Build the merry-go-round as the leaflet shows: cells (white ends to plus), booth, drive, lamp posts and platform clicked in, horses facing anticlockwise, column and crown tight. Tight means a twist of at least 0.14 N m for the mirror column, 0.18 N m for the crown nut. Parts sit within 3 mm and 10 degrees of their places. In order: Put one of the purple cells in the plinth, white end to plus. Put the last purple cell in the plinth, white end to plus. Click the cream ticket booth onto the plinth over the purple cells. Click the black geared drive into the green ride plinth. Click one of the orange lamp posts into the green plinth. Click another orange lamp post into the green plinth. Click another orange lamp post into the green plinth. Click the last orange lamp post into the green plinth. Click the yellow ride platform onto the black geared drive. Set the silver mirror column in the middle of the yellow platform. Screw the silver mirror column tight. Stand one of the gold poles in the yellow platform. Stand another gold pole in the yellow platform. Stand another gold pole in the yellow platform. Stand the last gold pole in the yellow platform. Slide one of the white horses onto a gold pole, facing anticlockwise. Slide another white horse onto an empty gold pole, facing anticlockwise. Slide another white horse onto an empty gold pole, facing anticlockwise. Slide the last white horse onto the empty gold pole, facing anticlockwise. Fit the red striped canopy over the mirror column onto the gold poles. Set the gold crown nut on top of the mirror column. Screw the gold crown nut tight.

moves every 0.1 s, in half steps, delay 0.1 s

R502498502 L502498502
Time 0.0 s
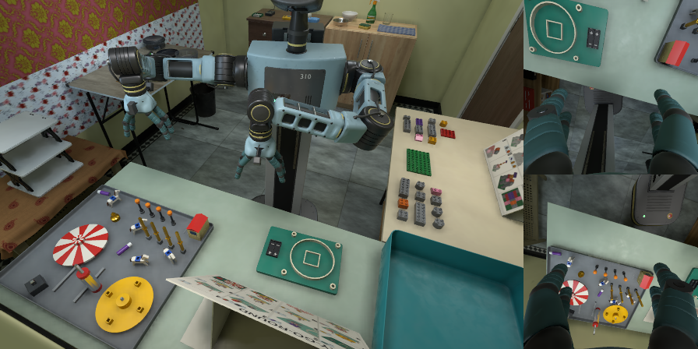C544 R411628428500600499599500488112t519434631i519566631m481566631r481434631e402607496 L499644397500600501401500511112t519566631i519434631m481434631r481566631e573608403

B504496500
B513487500
B523475500
B531468500
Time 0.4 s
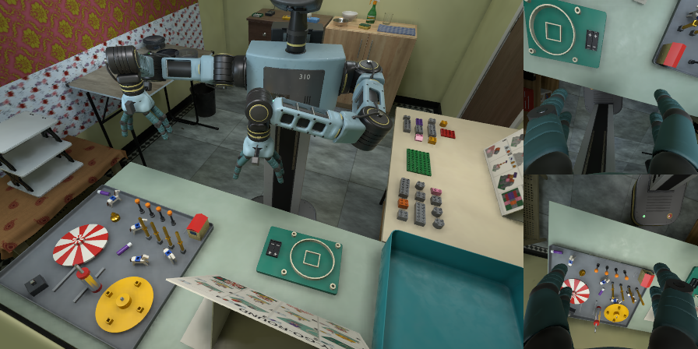C544 R409627426499600499599501488112t519434631i519566631m481566631r481434631e400607494 L496643395500600500401499511112t519566631i519434631m481434631r481566631e571608401

B532466500
B527472500
B517483500
hold
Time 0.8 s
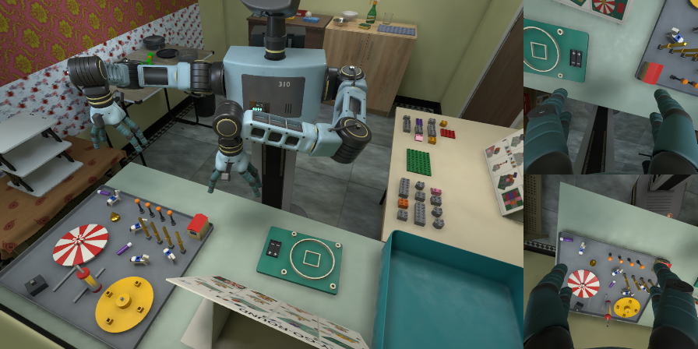C544 R392629413501600500599499488112t519434631i519566631m481566631r481434631e386607483 L480644383501600501401501511112t519566631i519434631m481434631r481566631e556608391

hold
hold
hold
hold
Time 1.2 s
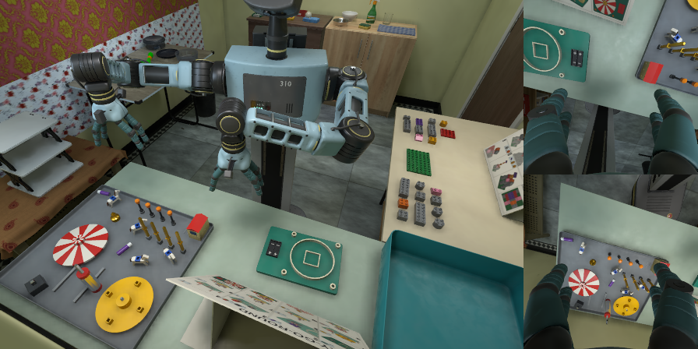C544 R395627414499600499599500488112t519434631i519566631m481566631r481434631e384607482 L482643384500600501401500511112t519566631i519434631m481434631r481566631e556608389

hold
hold
hold
hold
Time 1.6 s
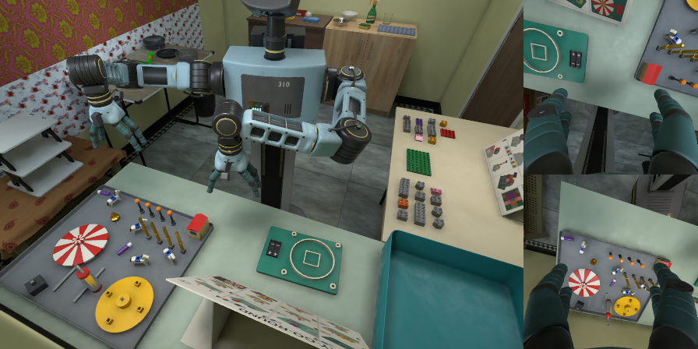C544 R393628414500600499599500488112t519434631i519566631m481566631r481434631e384607482 L481644383500600501401500511112t519566631i519434631m481434631r481566631e555608389

L502500502
hold
hold
hold
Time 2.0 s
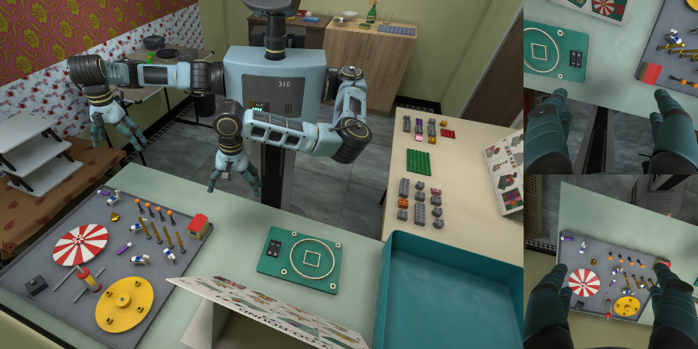C544 R393628414500600499599500488112t519434631i519566631m481566631r481434631e384607482 L481644383500600501401500511112t519566631i519434631m481434631r481566631e555608389

R504502502 L504504502
R502516502e500518498 L502516502e498518500
R502534502e500536498 L502534502e498536500
R502546502e500550498 L502546502e496550500
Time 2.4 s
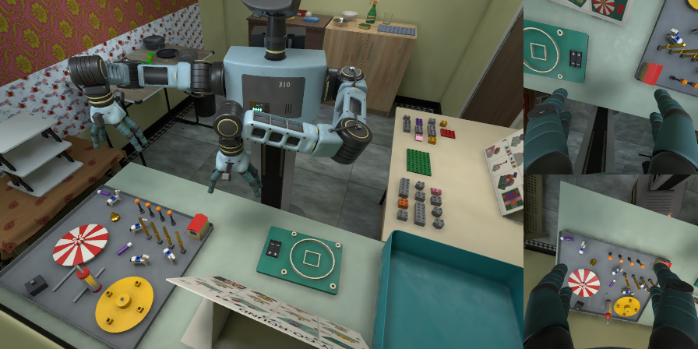C544 R393630414500600499599500488112t519434631i519566631m481566631r481434631e384607482 L481645383500600501401500511112t519566631i519434631m481434631r481566631e555608389

R502546502e500550498 L502546502e498548500
R502534502e500536498 L502534502e498536500
hold
hold
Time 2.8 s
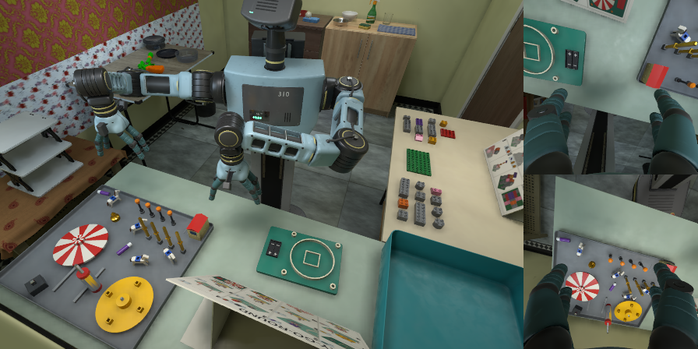C544 R393637414500600499599500488112t519434631i519566631m481566631r481434631e384615482 L481652383500600501401500511112t519566631i519434631m481434631r481566631e555616389

hold
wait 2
R502500500500504500500
R502504498500512498500
R502506496500520494500
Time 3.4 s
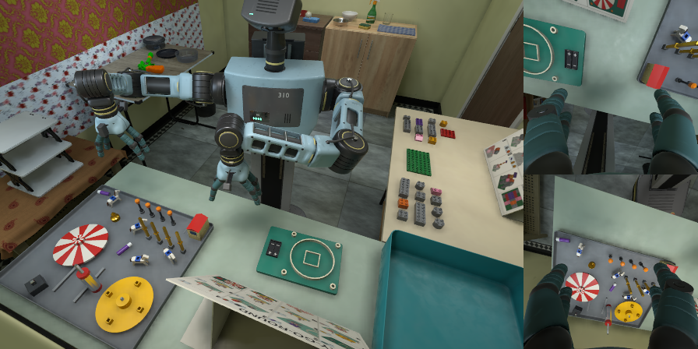C544 R393637413500600499599500487112t519434631i519566631m481566631r481434631e384616482 L481653383500600501401500511112t519566631i519434631m481434631r481566631e555617389

R501510492497530492500e502512494
R501514490497540490500e500516496
R501518486499550488500e501522488
R503522480501560484500e499520490
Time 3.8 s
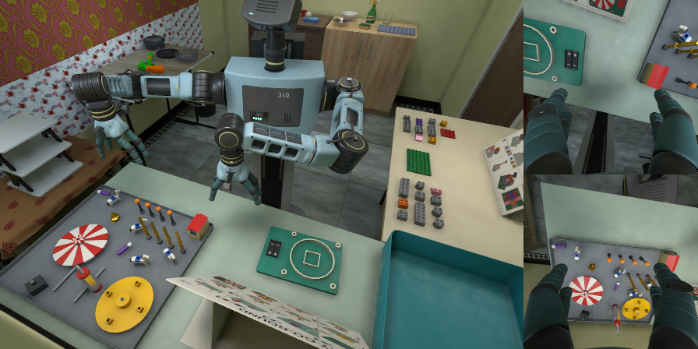C544 R393639412504600498595495470112t519434631i519566631m481566631r481434631e384617481 L481653383500600501401500511112t519566631i519434631m481434631r481566631e555617389

R504524474501568482500e501524484
R506528470503574480500e501526482
R510530465506580477500e500528476
R511532461510586477500e500526472
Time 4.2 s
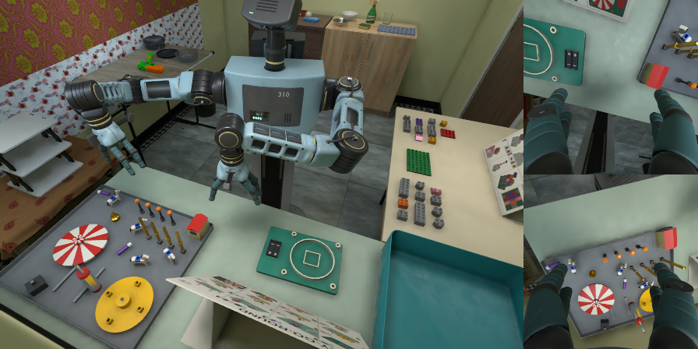C544 R394643408513599497576487437112t519434631i519566631m481566631r481434631e384620479 L481653383500600501401500511112t519566631i519434631m481434631r481566631e555616389

R515534455514592477500e500526468
R517534451516596477500e500520466
R520534446520600476500e501524462
R524532442524600476500e501518458
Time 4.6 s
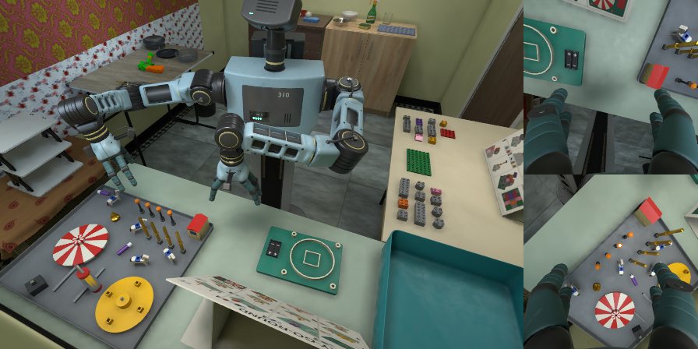C544 R396650399525597495527488404112t519434631i519566631m481566631r481434631e384625473 L481653383500600501401500511112t519566631i519434631m481434631r481566631e555617389

R526528440527602478500e502518450
R526526436531602482500e502510448
R526522436533604486500e502504446
R524520436535604487500e502496446
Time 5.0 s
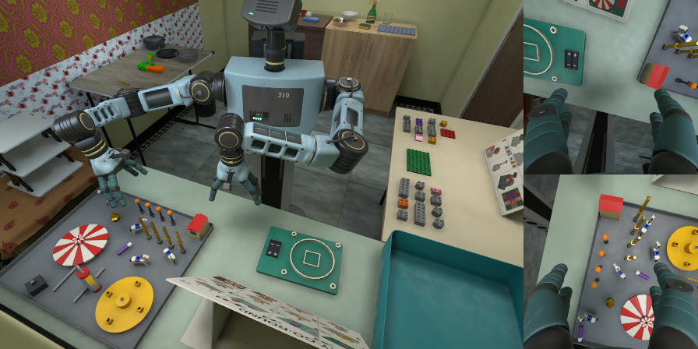C544 R400654391533594496477503403112t519434631i519566631m481566631r481434631e385627467 L481653383500600501401500511112t519566631i519434631m481434631r481566631e555617389

R520516438535604491500e502488448
R514512441534602496500e503480452
R506508445534602498500e503474452
R498504448532600502500e503468458
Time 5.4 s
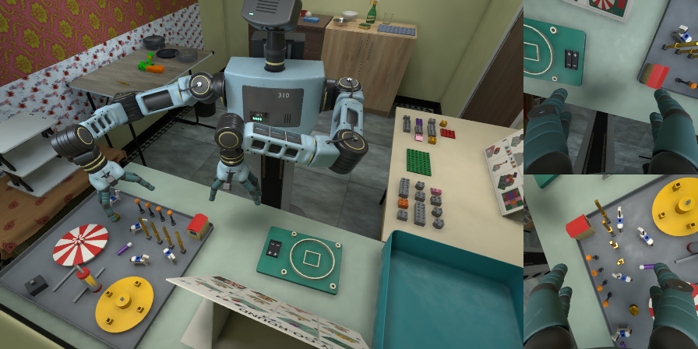C544 R403657380534594496429523433112t519434631i519566631m481566631r481434631e385625458 L481653383500600501401500511112t519566631i519434631m481434631r481566631e555617389

R491500455528598504500e502464466
R483494459527596506500e502460470
R477492466523592508500e502462472
R472488470521588509500e502462478
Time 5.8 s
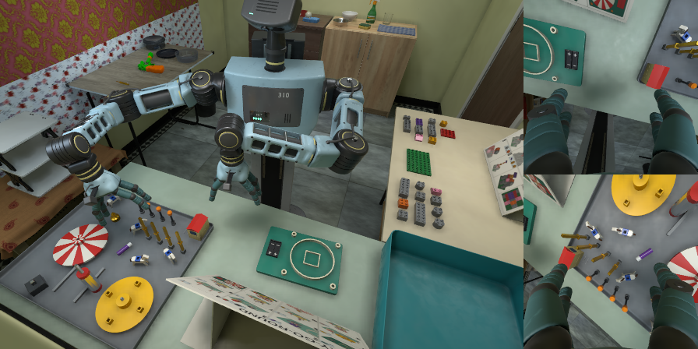C544 R402657372530595495405529485112t519434631i519566631m481566631r481434631e386620452 L481653383500600501401500511112t519566631i519434631m481434631r481566631e555617389

R468486474517582509500e503466482
R467486480513576509500e501466484
R467484484511568509500e501468490
R467486490507560510500e501470492 Le498498500
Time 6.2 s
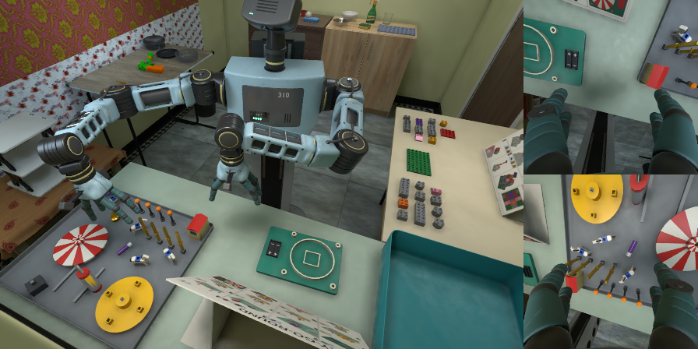C544 R396656368522597493408524531112t519434631i519566631m481566631r481434631e386614448 L481653383500600501401500511112t519566631i519434631m481434631r481566631e555617389

R471486492505550508500e504476496
R476488496502540506500e502480496
R482490497502528504500
R488492499502518504500
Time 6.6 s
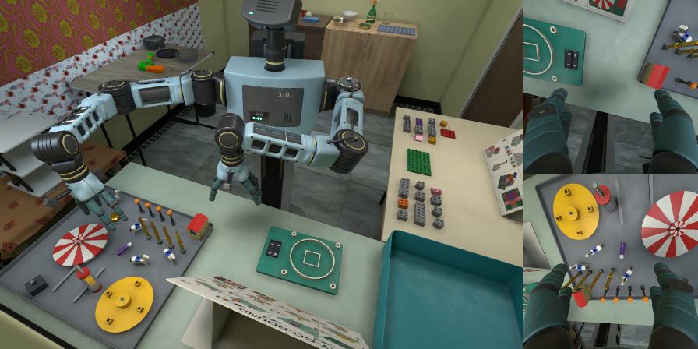C544 R391654366516598490419519556112t519434631i519566631m481566631r481434631e386610448 L481653383500600501401500511112t519566631i519434631m481434631r481566631e555617389

hold
R500496502
hold
hold
hold
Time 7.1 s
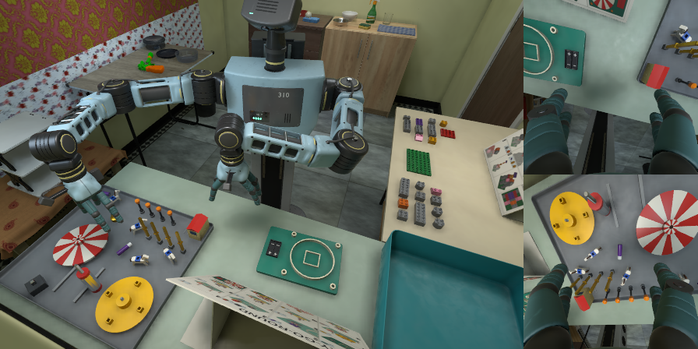C544 R390653366515598490422517561112t519434631i519566631m481566631r481434631e387609448 L481653383500600501401500511112t519566631i519434631m481434631r481566631e555617389

hold
hold
R504496504
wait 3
R502502502t500501500i500499500m500499500r500501500
R502522504t500512500i500488500m500488500r500512500
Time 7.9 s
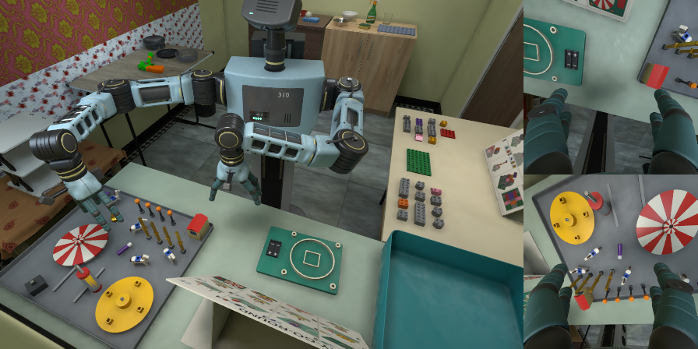C544 R390653366515598490422517561112t519434631i519566631m481566631r481434631e386609448 L481653383500600501401500511112t519566631i519434631m481434631r481566631e555617389

R502550504
R504584504t500511500i500489500m500489500r500511500
R504614502498500498500t500511499i500490499m500490499r500510499
R504632502t500511500i500489500m500489500r500511500
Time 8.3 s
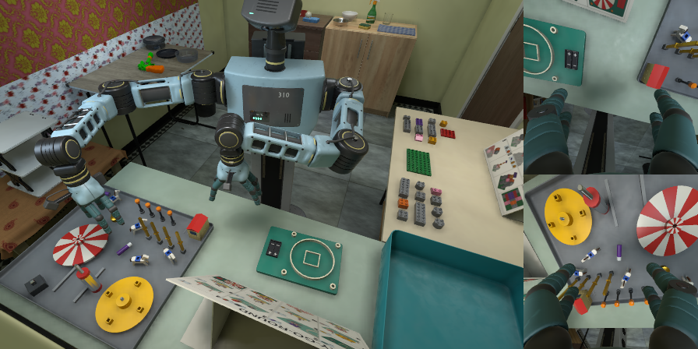C544 R390660366514598491422517561093t519446631i519555632m481555632r481445632e386611448 L481653383500600501401500511112t519566631i519434631m481434631r481566631e555617389

R502636502t500511500i500489500m500489500r500511500
R502614504t500512500i500488500m500489500r500511500e503522490
R502584504t500512500i500489500m500489500r500511500
R502550502t500512500i500489500m500489500r500511500
